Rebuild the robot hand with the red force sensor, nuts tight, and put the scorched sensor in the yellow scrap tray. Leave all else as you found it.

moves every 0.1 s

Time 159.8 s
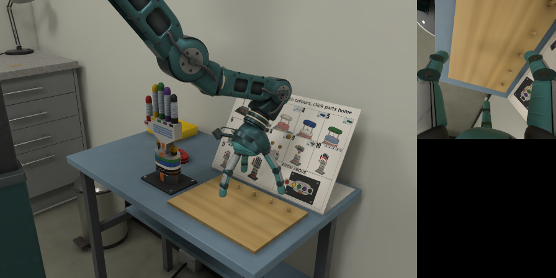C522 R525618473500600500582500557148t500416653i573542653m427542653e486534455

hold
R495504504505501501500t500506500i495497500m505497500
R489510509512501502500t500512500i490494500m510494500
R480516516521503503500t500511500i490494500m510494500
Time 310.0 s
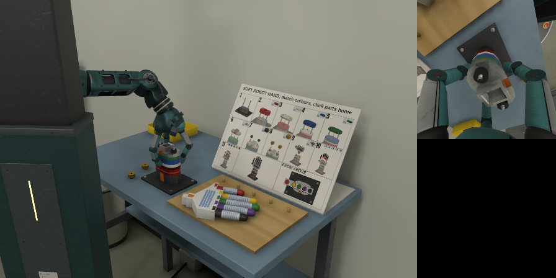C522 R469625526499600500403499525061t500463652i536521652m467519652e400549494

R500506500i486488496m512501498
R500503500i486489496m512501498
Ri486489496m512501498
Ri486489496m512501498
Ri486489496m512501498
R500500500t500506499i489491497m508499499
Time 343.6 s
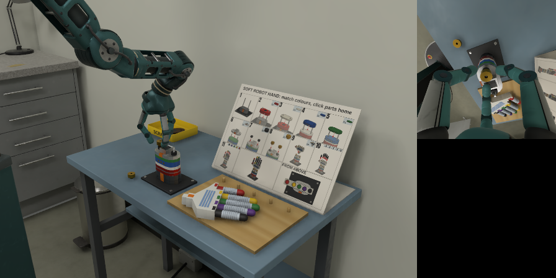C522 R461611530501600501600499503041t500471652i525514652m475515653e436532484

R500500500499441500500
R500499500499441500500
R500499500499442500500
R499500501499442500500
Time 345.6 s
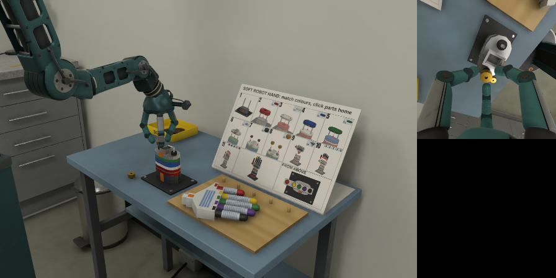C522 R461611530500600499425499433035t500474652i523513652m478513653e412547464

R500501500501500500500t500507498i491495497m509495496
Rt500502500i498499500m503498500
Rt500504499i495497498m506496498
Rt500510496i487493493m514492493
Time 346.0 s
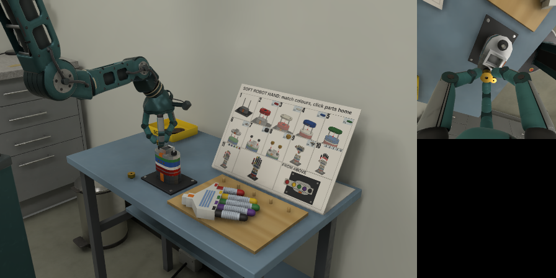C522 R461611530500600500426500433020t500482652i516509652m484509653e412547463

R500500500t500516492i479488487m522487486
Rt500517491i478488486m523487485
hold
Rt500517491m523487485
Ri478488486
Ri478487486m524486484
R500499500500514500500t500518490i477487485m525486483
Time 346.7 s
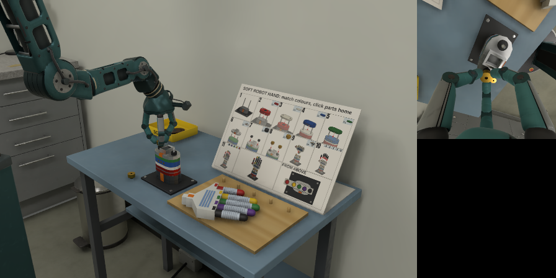C522 R461611530500600500426500433018t500483651i515509651m485509652e412547463

R500500500500534500500
R500500500500549500500
R500499500499555500500
R500499501499557500500
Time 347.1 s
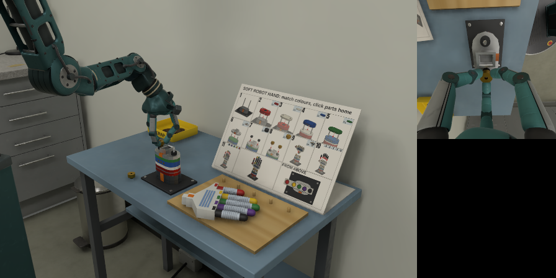C522 R461611530499600500401499487017t500483651i515508651m485509652e413545470

R500500501500559500500
R500499501500559500500
R500499501500559500500
R501500501499558500500
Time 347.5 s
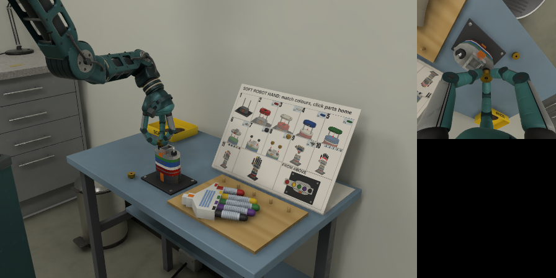C522 R461611530500600501417499556017t500483651i515509651m485509652e419539483

R501499501500559500500
R501499501500559501500
R501499501500559501500
R501499500500558501500
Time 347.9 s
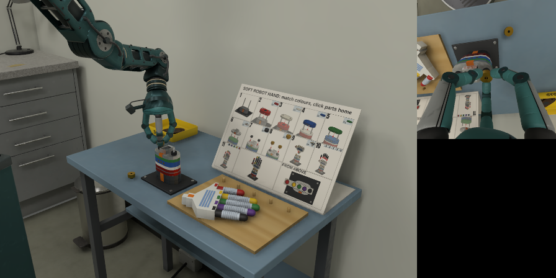C522 R461612530501600500497500600017t500483651i515509651m485509651e429528495

R501499500501558501500
R501499500501559501500
R501499500501559501500
R501499500501560501500
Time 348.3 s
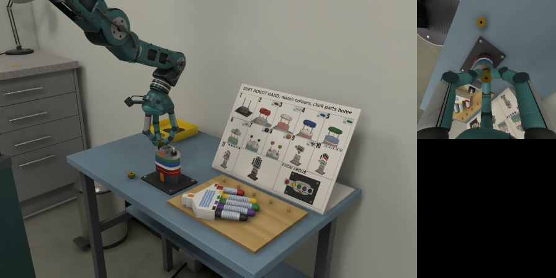C522 R461612530501600499571500570017t500483651i515509651m485509652e438523496

R501500499501560500500
R501500499502559500500
R501499499502559500500
R501499499502560500500
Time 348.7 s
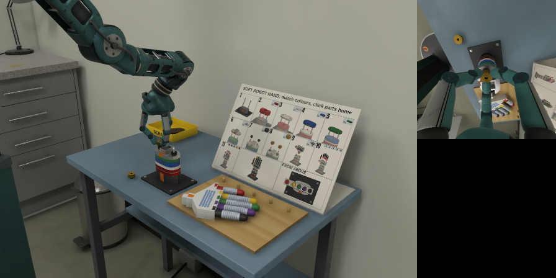C522 R461612530501600499600499504017t500483651i515509651m485509651e436533484

R501500499502560500500
R500500499502559500500
R500499499502559500500
R500499499501560500500
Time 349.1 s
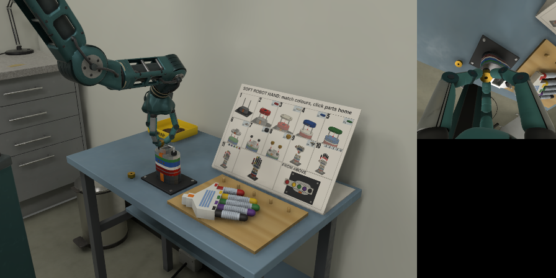C522 R461612530500600498570499429017t500483651i515509651m485508651e426542471

R500500500501560499500
R500499500501557499500
R500499500502554499500
R500499500502548499500t500515493i483490490m519489488
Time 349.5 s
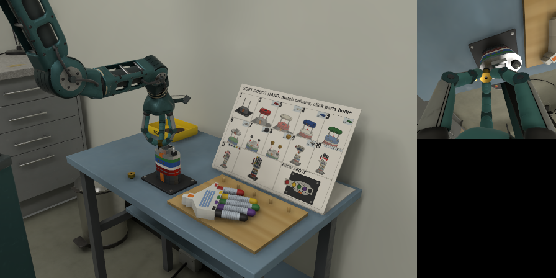C522 R461612530499600498496498400017t500483651i515508651m485508651e416546464

R500499500501530498500t500505498i494496497m507496497
R500499500501512499500t500499500i501500500m499500500
Rt500499500
Rt500498500i501501500m499501500
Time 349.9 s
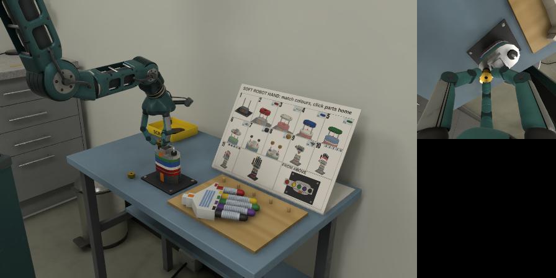C522 R461611530499600500461499408021t500481652i516509652m484509652e414547462

Rt500498499i502501499m499501499
Rt500494500i505503500m494503500
Rt500492501i507504501m492505500
Rt500493501i507504501
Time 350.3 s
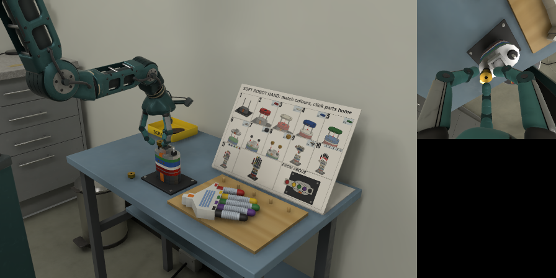C522 R461611530500600500461500408032t500475652i520512651m479512652e414547462

hold
hold
Rt500499500
R500500500500497500500
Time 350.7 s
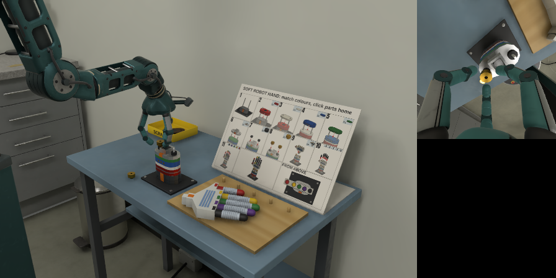C522 R461611530500600500461500408041t500471652i525514652m475515652e414547462

R500499500500480500500
R500498500500462500500
R501498501500450500500
R501499501500444500500
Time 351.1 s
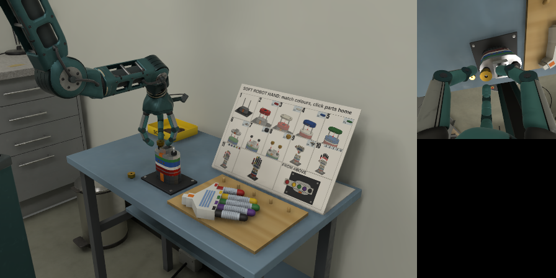C522 R461611530500600499515499401041t500471652i525514652m475515652e418546464

R501499501500442500500
R501499500500442500500
R501500500500442500500
R501500500500442501500
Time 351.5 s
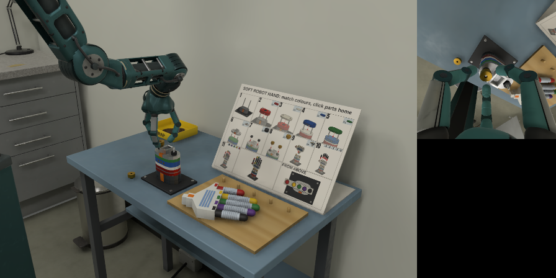C522 R461611530501600500577499436041t500471652i525514652m475515652e428540473

R500500501500442501500
R500499501499442500500
R500499500499442500500
R500499500499443500500
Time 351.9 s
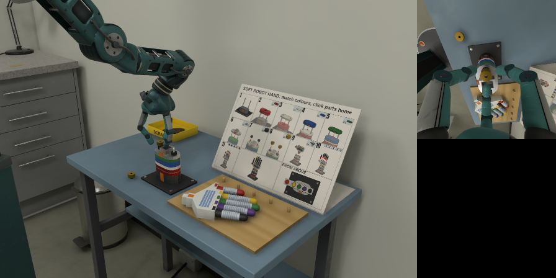C522 R462611530500600501597500524041t500471652i525514652m475515652e437531486

R499500500499443500500
R499500501499442500500
R500499500499442500500
R500499500500442500500
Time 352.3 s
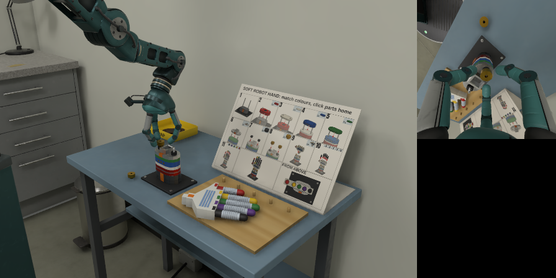C522 R462611530500600500548500588041t500471652i525514652m475515652e437523497

R499500500500442499500
R499500500500442499500
R499500500500442499500
R500501500500442499500
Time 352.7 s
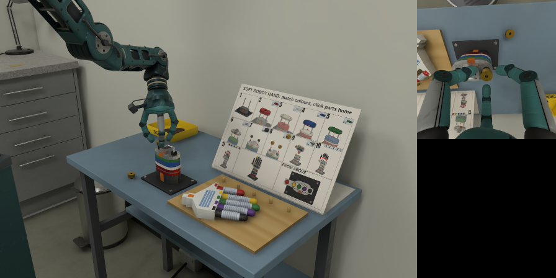C522 R461611530499600500468499595041t500471652i525514652m475515652e427531493

R500501500500442499500
R499500500500442500500
R499500500500442500500
R499500500501443499500
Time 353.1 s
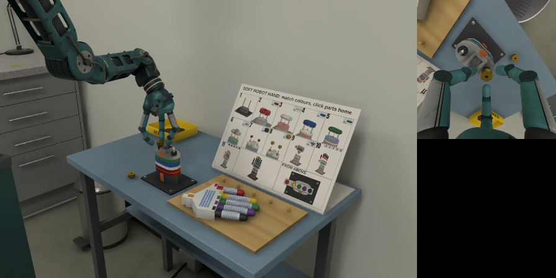C522 R461611530499600500413499549041t500471652i525514652m475515652e418540481

R500501499501443499500
R500503499501443500500t500501500
R500503500501459500500t500506500i495497500m505497500
R501501500501481499500t500512500i491495500m510494500
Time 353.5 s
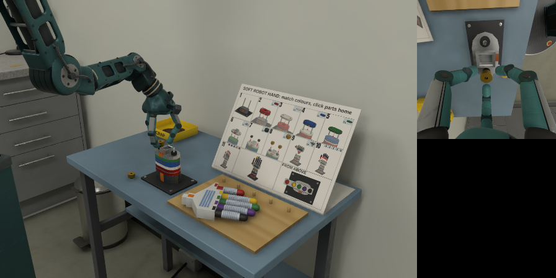C522 R461611530500600499403500477039t500472652i524514652m475514652e413545469

R500500501i491495500
Rt500504499i496497499m505497499
Rt500509496i488493494m512493494
Rt500514493i482489489m518489489
Rt500513494i483490490
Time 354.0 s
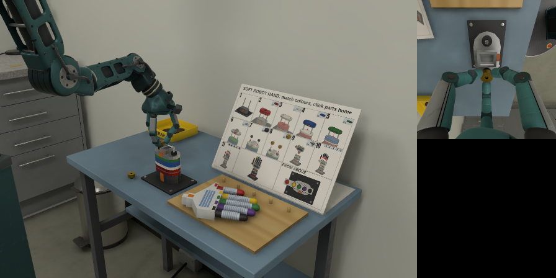C522 R461612530500600500404500474018t500483651i516509651m484509651e413546468

Rt500512494
hold
Rt500513493i483490490m517490490
Rm518490489
Rt500514493i482490490
Ri481489489m519489489
R500500500500517501500t500514492m519489488
R500500500500541501500t500515492i481489488m520488488
R500500500500556500500t500516492i480488488m521488487
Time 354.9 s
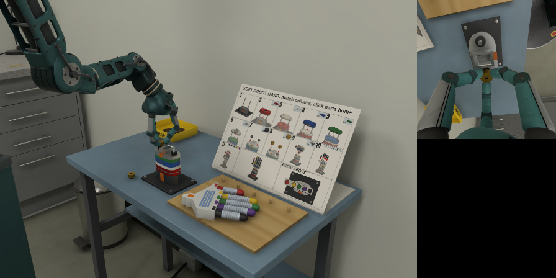C522 R461612530499600500400499500018t500483651i515509651m485509651e414544472

R500500500500561500500t500518490i478487486m522487485
R500500500499561500500
R500500500499561500500
R500500500500561501500t500517491m522487486
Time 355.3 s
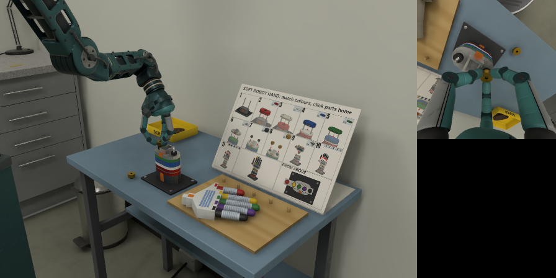C522 R461612530500600500427500569018t500483651i515509651m485509651e421537486

R500499500500562501500
R501499500500562501500
R501500500500561500500
R501499500500561500500
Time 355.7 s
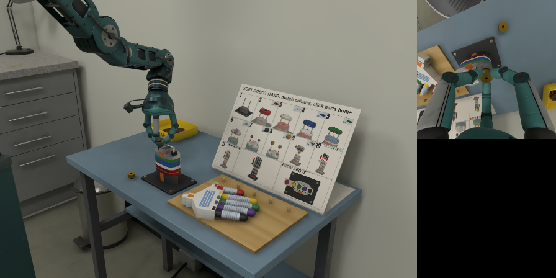C522 R461612530500600501517499598017t500483651i515509651m485509651e432526496

R501499500500561500500
R501500500500561501500
R501500500501561501500
R501500500501561500500
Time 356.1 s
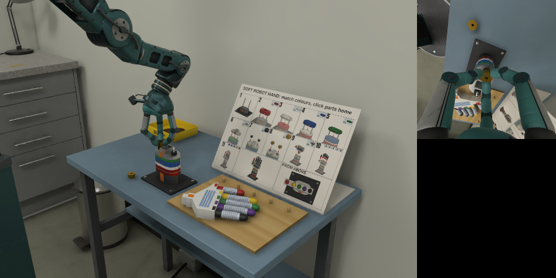C522 R461612530500600499581500559018t500483651i515509651m485509651e439525493

R501499500501561499500
R501499500501557500500
R501499500501551500500
R501500501501542500500m520487487
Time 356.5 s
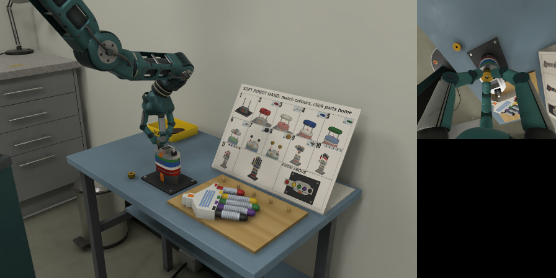C522 R461612530500600499598500481017t500483651i516509651m486508651e434535480

R501500501501532500500
R501500501500520500500
hold
R502500501500502499500i477486485m520488487
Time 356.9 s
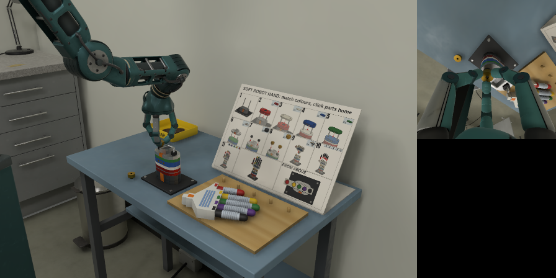C522 R461612530499600499583500445017t500484651i516509651m486508651e430539475

hold
Rt500516492i479487487m518489489
Rt500507497i490494495m508495496
Rt500499500i500500501m500500501
Rt500499500i501500500m499500500
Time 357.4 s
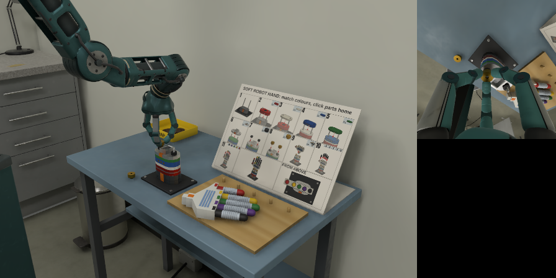C522 R461612530500600500583500445019t500482651i516509652m485509651e430539475

Rt500499500i501501500m499501500
Rt500499499i502501499m499501499
Rt500497499i503502499m498501499
R500500499t500491500i507504500m492504500
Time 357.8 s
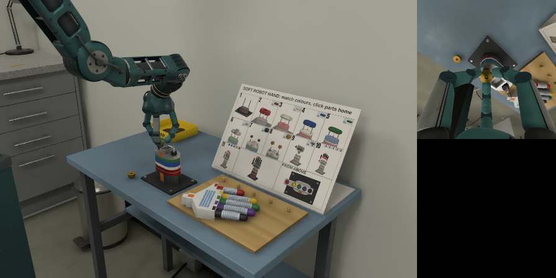C522 R461612530500600500583500444023t500480651i518510651m483510651e430539475

Rt500490501i507504501m491505501
Rt500494501m493504501
Rt500498501m497502501
hold
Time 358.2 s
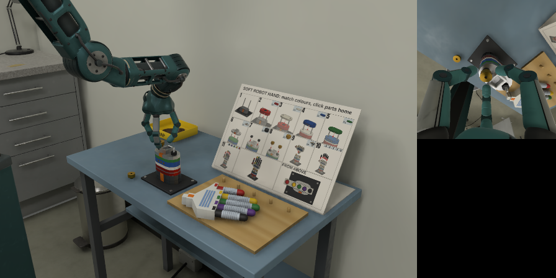C522 R461611530500600500583500444041t500471652i525514652m475515652e430539475

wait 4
R500501500
hold
hold
R500500500500487500500m500500501
R500498500500473500500
R500498501500461500500
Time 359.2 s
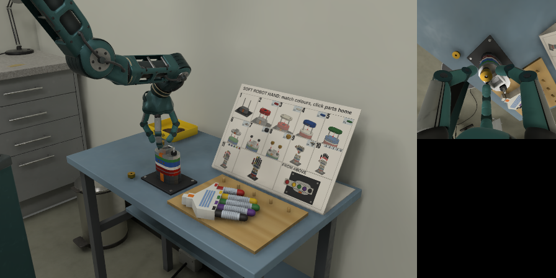C522 R461611530500600500592499460041t500471652i525514652m475515653e432537478

R500499501500454500500
R500500501500451500500
R500499500500450500500m500500499
R499499500499450500500
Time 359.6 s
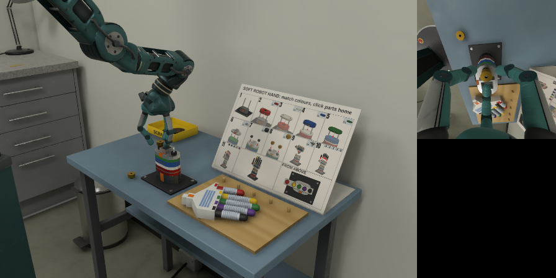C522 R461611530501600500598499518041t500471652i525514652m475515653e437529488

R499499500499450500500
R500499501499450500500
R500499501500450501500
R499499501500450500500
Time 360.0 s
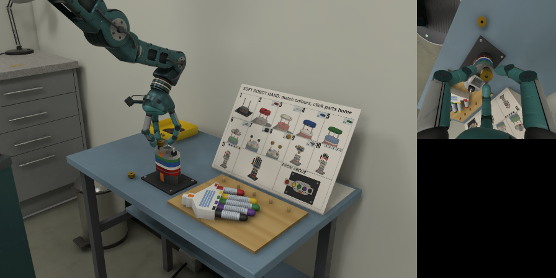C522 R461611530500600500562500579041t500471652i525514652m475515652e437523496

R499500500500450500500
R499498499499450499500
R499494499500450499500
R499492500500450499500
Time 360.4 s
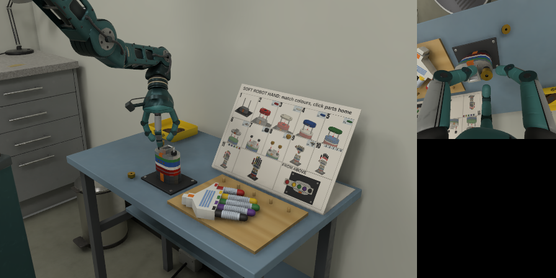C522 R461610530500600500495500600041t500471652i525514652m475515652e428531493

R498490500500451500500t500499500i501501500m499501500
R489489500499457500500
R478489500500462500500
R471493501500463499500
